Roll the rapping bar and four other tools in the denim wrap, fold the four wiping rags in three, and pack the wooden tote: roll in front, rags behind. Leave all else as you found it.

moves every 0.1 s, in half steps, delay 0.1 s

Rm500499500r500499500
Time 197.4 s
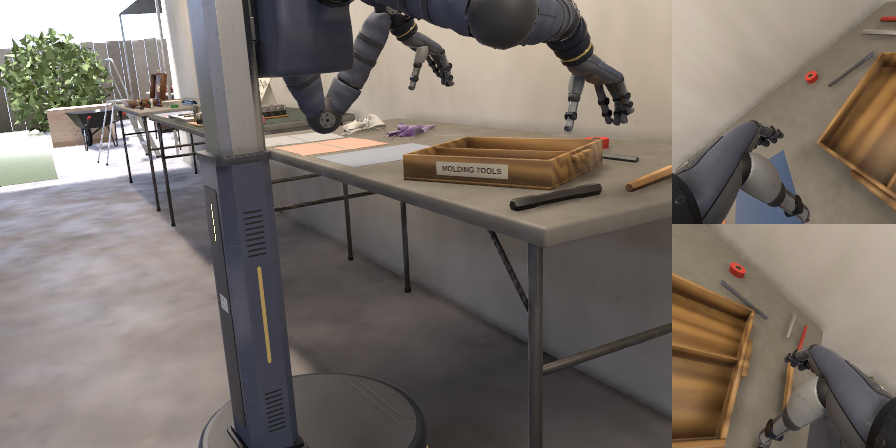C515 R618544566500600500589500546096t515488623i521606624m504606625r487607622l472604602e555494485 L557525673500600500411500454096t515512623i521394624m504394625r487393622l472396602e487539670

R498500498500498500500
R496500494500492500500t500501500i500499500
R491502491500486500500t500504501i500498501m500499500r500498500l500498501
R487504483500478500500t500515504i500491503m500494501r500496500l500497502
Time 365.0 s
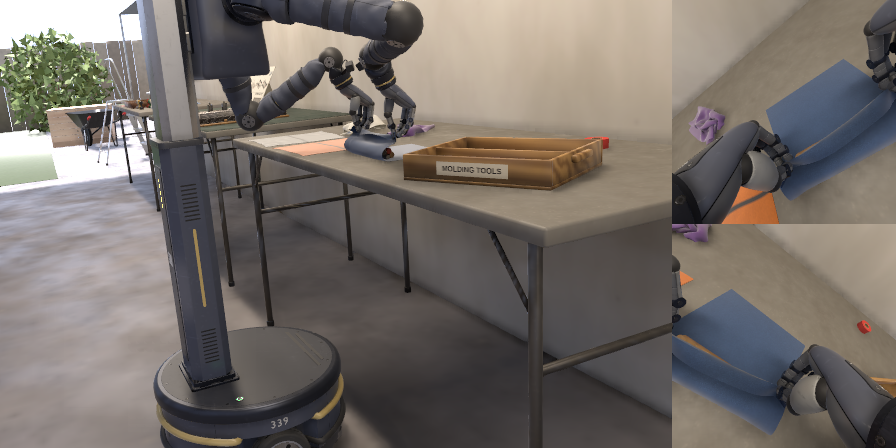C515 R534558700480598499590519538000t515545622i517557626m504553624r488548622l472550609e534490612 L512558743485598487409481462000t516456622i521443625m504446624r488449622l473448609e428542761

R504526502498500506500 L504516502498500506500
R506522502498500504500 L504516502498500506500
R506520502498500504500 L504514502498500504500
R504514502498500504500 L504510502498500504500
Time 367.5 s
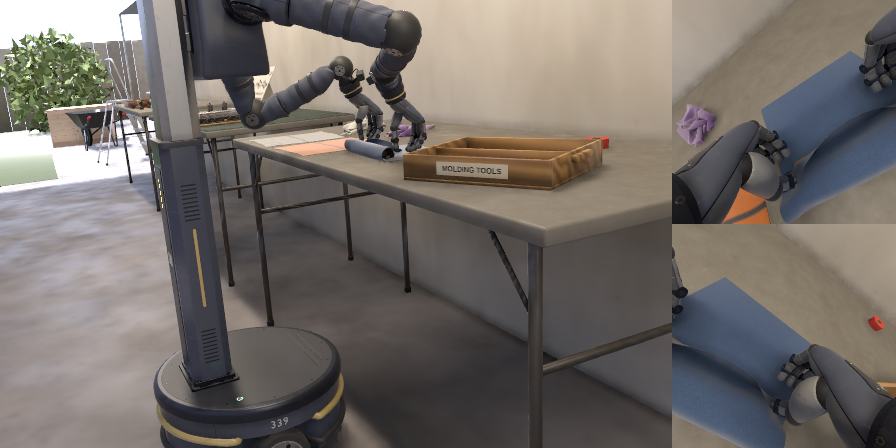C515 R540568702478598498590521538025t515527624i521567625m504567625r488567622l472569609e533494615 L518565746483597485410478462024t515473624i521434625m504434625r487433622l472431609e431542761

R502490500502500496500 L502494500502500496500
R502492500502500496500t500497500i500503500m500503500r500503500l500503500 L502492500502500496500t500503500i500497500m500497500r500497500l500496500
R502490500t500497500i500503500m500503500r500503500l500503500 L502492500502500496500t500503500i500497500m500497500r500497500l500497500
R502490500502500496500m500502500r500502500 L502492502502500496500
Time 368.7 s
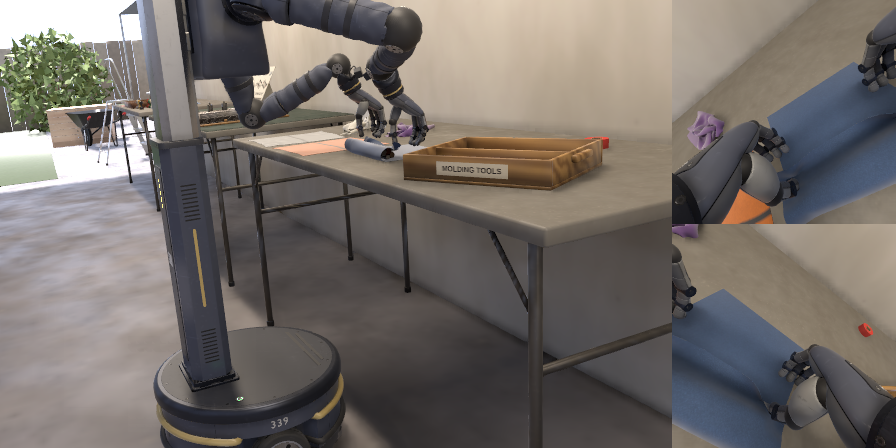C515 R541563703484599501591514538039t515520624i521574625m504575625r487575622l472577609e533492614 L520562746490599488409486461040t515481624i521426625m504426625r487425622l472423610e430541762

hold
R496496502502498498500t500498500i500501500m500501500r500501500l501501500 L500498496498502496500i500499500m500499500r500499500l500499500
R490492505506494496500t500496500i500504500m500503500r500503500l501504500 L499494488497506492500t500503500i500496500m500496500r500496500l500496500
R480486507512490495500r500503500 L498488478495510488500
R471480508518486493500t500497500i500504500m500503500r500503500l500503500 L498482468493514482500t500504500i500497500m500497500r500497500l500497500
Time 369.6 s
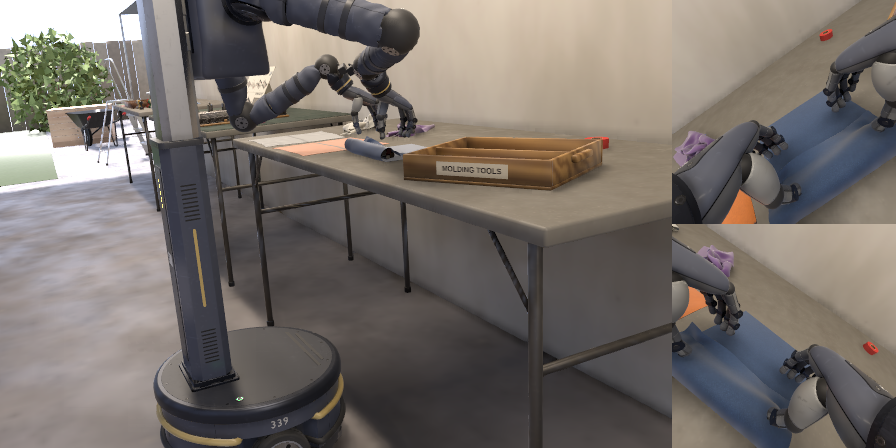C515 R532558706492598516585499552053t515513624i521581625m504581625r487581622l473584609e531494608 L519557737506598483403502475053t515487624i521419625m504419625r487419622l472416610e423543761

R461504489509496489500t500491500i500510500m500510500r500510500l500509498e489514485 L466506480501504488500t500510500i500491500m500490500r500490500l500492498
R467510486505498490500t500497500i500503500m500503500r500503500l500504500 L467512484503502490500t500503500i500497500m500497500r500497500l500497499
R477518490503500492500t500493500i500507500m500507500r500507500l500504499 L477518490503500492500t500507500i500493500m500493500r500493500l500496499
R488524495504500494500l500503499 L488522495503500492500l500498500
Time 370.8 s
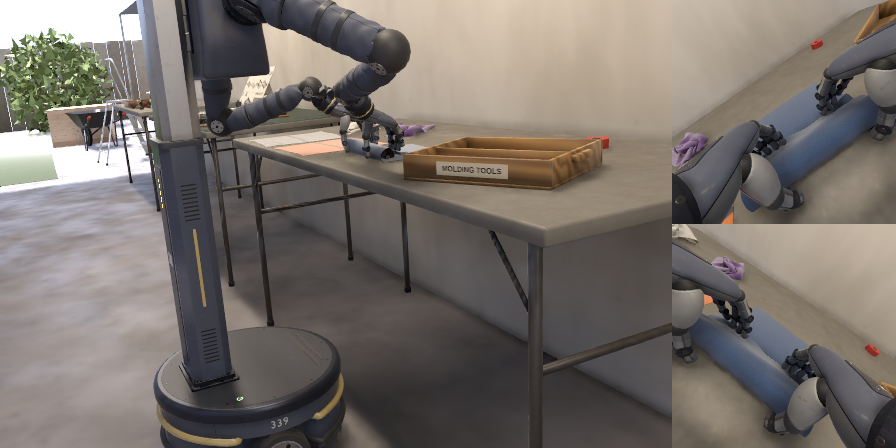C515 R524569704501597522583487554071t515504624i521590626m504591625r487591622l472593608e525503604 L512569732516597485403513478071t515496625i521409626m504409625r487411622l473411609e405545759

R498504500t500499500 L498502500t500501500i500501500m500501500r500499500l500498499
Ll501498500
Lt500504500
hold
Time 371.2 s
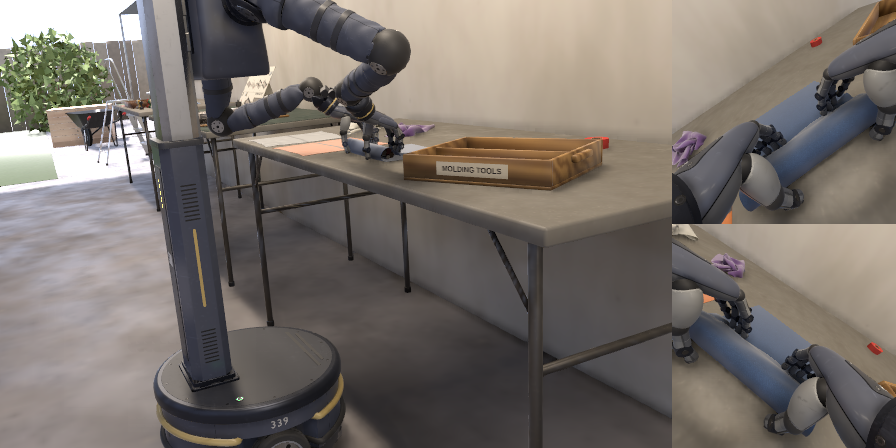C515 R524570704499598522583489554071t515504624i521589626m504590625r487591622l473590609e525503604 L511569732515598484403511478070t515495625i521410626m504411625r487411622l473409609e406545759

L500500500l499499500
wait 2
Ll500499500
hold
Li500501500
Rt500501500r500497500l499500500 Lr500504500l500504501
R502500502t500506500i500498500m500498500 L502502500t500495500i500502500m500502500r500505500
R502500502498500502500t500504500i500496500m500495500r500495500l500496500 L504504502500500502500t500496500i500505500m500505500l500504500
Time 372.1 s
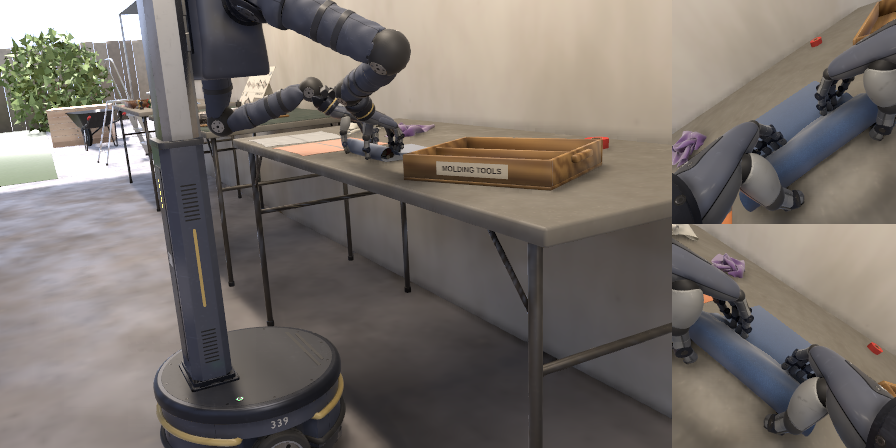C515 R524570704499598522583489554071t515504624i521589626m504590625r487590622l473590609e525503604 L511569732515598484403511478070t515496625i521410625m504411625r487411622l472411609e406545759

R502500502498500504500t500504500i500496500r500495500l500497500 L504504502498500504500t500496500r500503500l500500499
R504502502496500506500t500504500i500496500m500495500r500495500l500499499 L504506502496500506500t500496500i500505500m500505500r500505500l499498499
R504500502497500508500i500496500m500495500r500495500l499502499e511486507 L502506502497500508500t500496500i500505500m500505500l499497498
R504500502497500510500t500504500i500496500m500495500r500495500l499503498 L502504502497500510500t500496500i500505500m500505500r500504500l499496498
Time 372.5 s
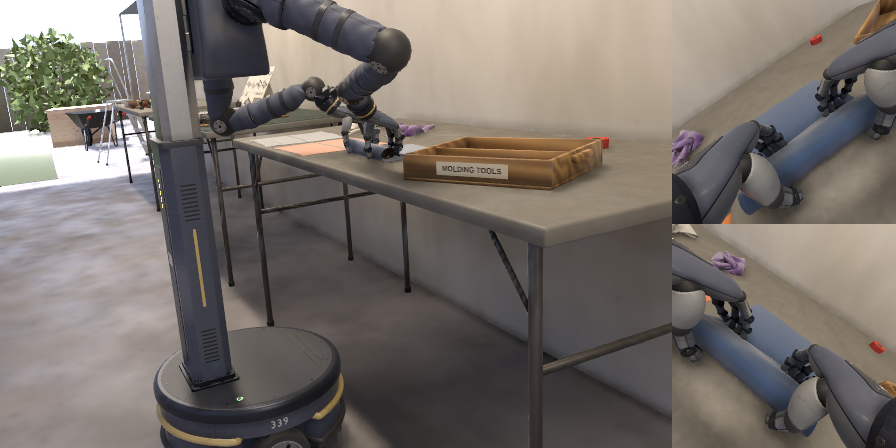C515 R524570704497598520584492554061t515509625i521585626m504585625r487584622l474583611e526503605 L512570733513598483403509478062t515491625i521414625m504415625r487417622l473418611e408545759

R504500502495500512500t500504500i500496500m500495500r500497500l499503498 L502502502495500514500t500496500i500505500m500505500l499495498
R504498504493500517500t500504500i500495500r500498500l499508498 L504500502493500517500t500496500i500505500m500504500r500502500l499492498
R504496504491500519500t500502500i500499500m500499500r500496500 L504498502491500519500t500498500i500501500m500501500r500503500l499492498
R506494502491500519500t500507499i500496499m500498499r500495500 L504498502491500521500t500493499i500504500m500502500
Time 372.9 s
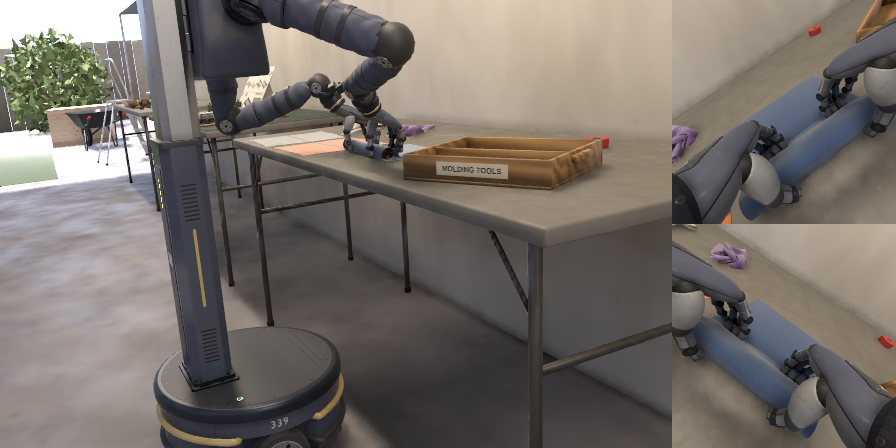C515 R525570704487598517584502554052t515513625i521581626m504580625r487579622l473584611e528499607 L513570733504598480403499478055t515488625i521418625m504419625r487420622l473416611e413545760

R506496502491500519500t501511498i500495499m500497499 L504498502491500521500t500489499i500506500m500503500r500503500
R506496504491500519500t501510499i500494500m500496500 L506498502491500521500
R504496504491500519500t500508499i500495500m500496500r500498500 L506498504491500521500t500491499i499506499m500504499r500503500
R506496504491500519500t500506500i500494500m500496500r500497500 L506498504493500521500t500491499i499506499m500504499r500503500
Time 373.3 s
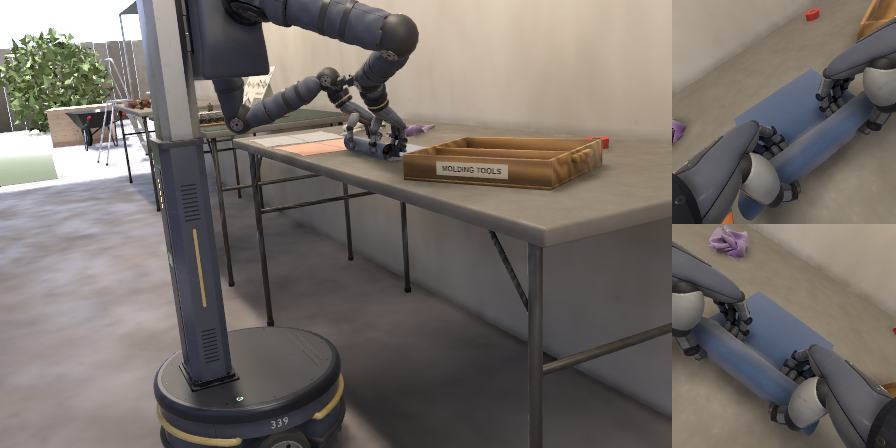C515 R525569704474596511583516554042t515521623i521578625m504577625r488575622l472590609e531496609 L513569733490596473404484478049t515484624i521420625m504420625r487423622l472410609e421544761

R506498504491500519500r500496500 L506500502493500519500r500503500
R506498502491500521500t500503500i500496500e511480515 L506500502491500519500t500492499i500506500m500503500r500503500
R506498502491500521500t500501500m500498500r500497500 L504500504491500519500t501492499m500503500r500503500
R508496503491500519500 L506498504491500521500i500505500m500503500e535486511
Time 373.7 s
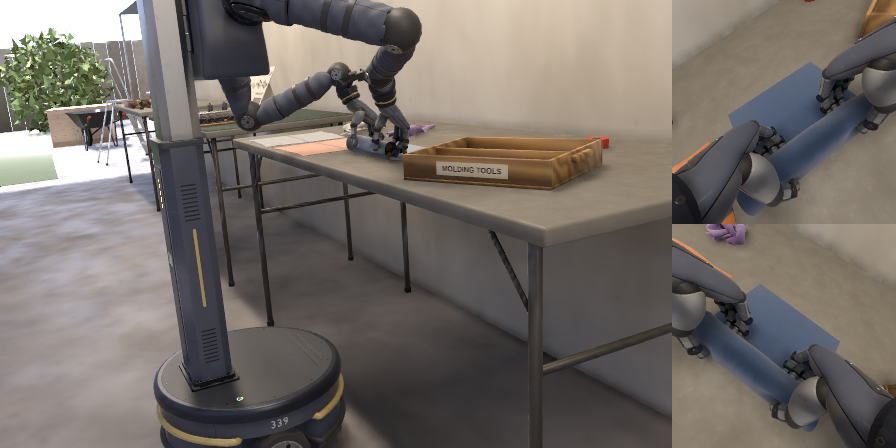C515 R526568705461592505579531552036t515524624i521575625m504574625r488571622l472590609e533492612 L514568734477592468407470479043t515481624i521423625m504423625r487426622l472410609e428543761

R508496503493500519500t500499500i500498500m500500501r500501500l500496501 L506498502491500521500t500492499i500505500m500503500r500503500e538480523
R508496503493500519500t500497500i500499500m500501500r500504500l500491501 L506498504491500519500t500492499i500505500m500503500e536478523
R508496503491500519500t500496500m500502500r500505500l500490500 L506498504491500519500t500492499i500505499m500503500r500503500
R508496503491500519500t500498501i500499500m500501500 L506498504493500519500i500506499m500503500
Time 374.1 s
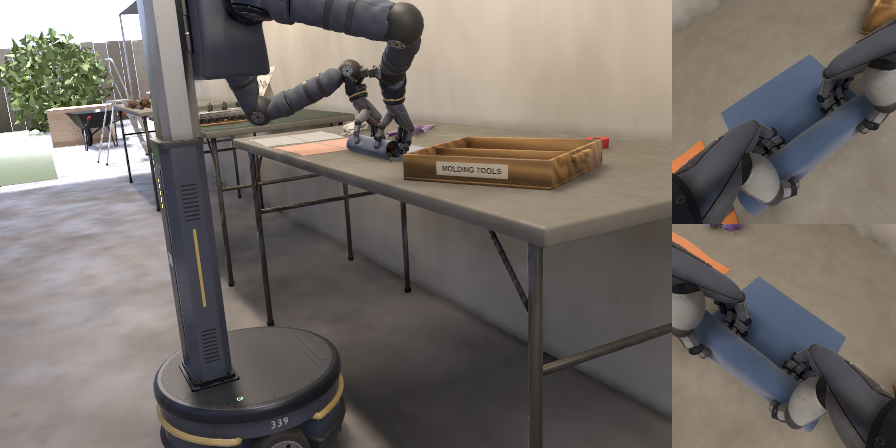C515 R527567705448585500574545550037t515522624i521575625m504573625r488571622l472585610e534490615 L515567734464585462412455482038t516478624i521425625m504426625r487428622l472410609e436539764

R508496503493500519500t500499501l500497500 L508498503493500519500t500493499m500503500r500503500e535480515
R508498503493500519500t500501500i500498500r500495500l500497500 L510498503491500519500e536474523
R510498505491500519500t501507499i500495500m500497500r500494500l500491500 L510498505491500519500m500502500r500502500e535476515
R510498505491500519500t501512498i500493499m500496499 L510500505491500519500t500496500r500502499e533478512
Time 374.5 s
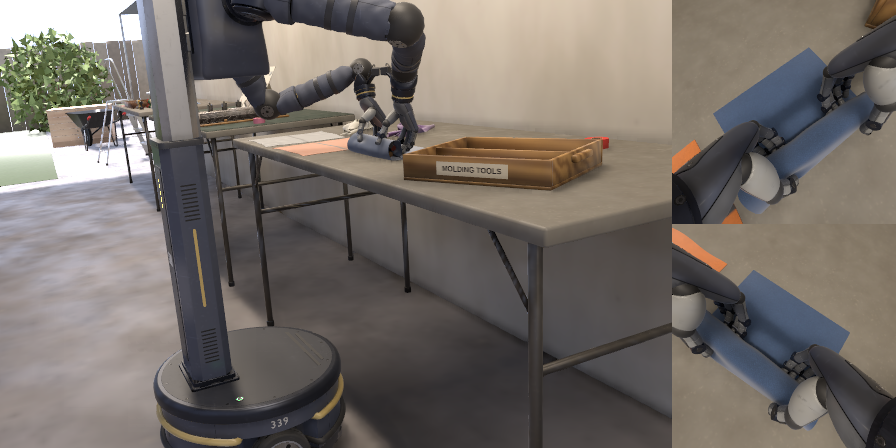C515 R529566706437577496567558547041t515519625i521575626m504574625r488573622l472578610e535490619 L517567735453577458420443485033t516475624i521427625m504428625r487431622l472410609e443535767

R510500503493500517500r500497500 L508500505491500519500t499497500e533478510
R508500503493500515500r500498500l500497500 L508502503493500517500t499498500i500503500r500502500e527480508
R506500502495500510500t500504499i500495499r500498500 L506502502495500510500t499499499e519484509
R502498502498500506500t500501500i500496500l500498500 L502502502494500506500
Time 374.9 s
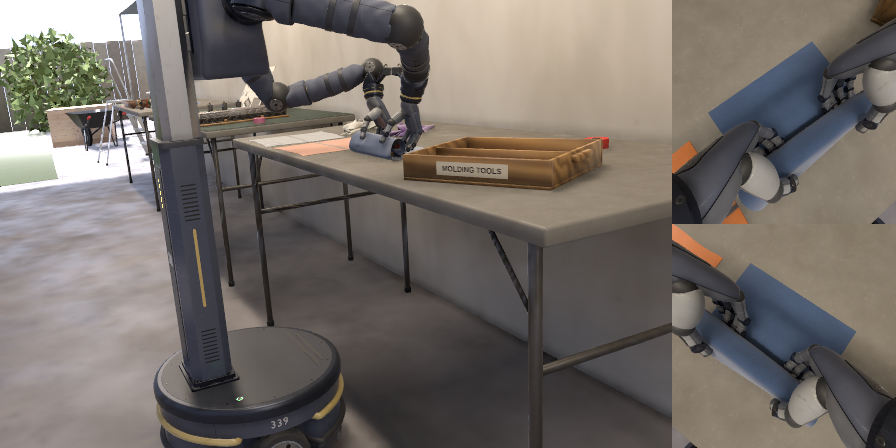C515 R530566707427568491559568543032t515525624i521573625m504571625r488568622l472570609e535491624 L518566735443569454428432488032t516475624i521428625m504429625r487433621l473413610e450530769

R500498502 Lt500499500i500502500r500501500
Rt500501500i500497500m500500501r500499500 L498502500498500502500t500500501
Rr500499500 Li500501500
Rt500501500r500498500l500499500 L500504500
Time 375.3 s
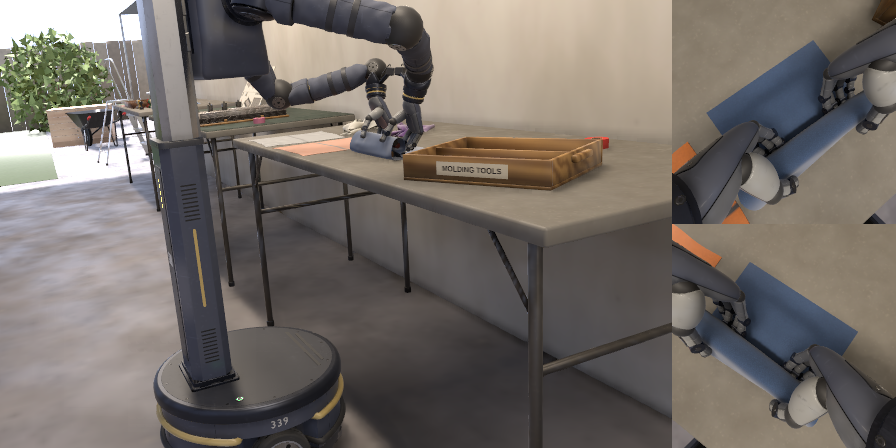C515 R531565707425566491557570543033t515523624i521572626m504570625r488567622l472568610e535491625 L519565736442566453430430489033t515477624i521428625m504430625r487433622l474413610e451529770

Rm500499500 Lt500499499i500502500r500502500
Lm500501500
hold
hold
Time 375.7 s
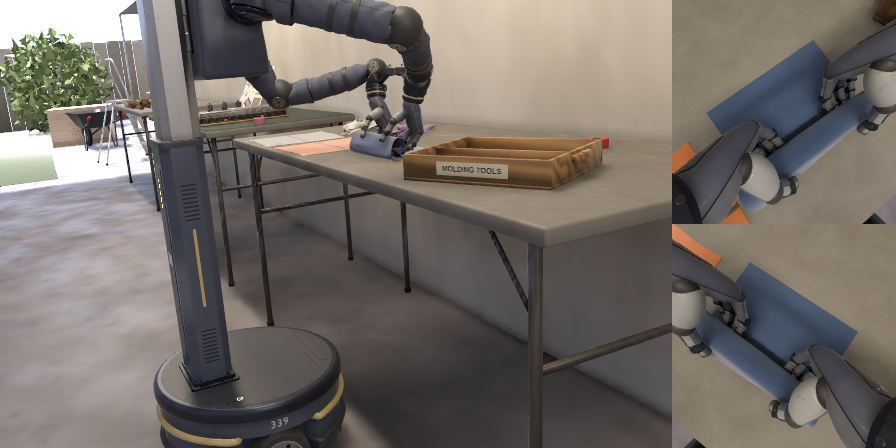C515 R531565707426566491557570543033t515522624i521572626m504570625r488565622l472567610e535491625 L519565736441566453430430489033t515478624i521428626m504431625r488435622l474413610e452529770

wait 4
R502500500t500501500 L500504500i500501500
R504500502i500499500m500501500r500502500l500502500 L502504502500500498500t500499500m500499501r500498500l499498500
R508500503500500498500t500499500i500501500m500503500r500506500l500506500 L506504504t500501500i500499500m500497501r500495500l499505500
R512500505t500497500i500502500m500505500r500509500l500509500 L510502505500500498500t500503500i500497500m500495500l500508499
R515498507i500502499r500508500l500508500 L514500505500500498500t500503500r500495500
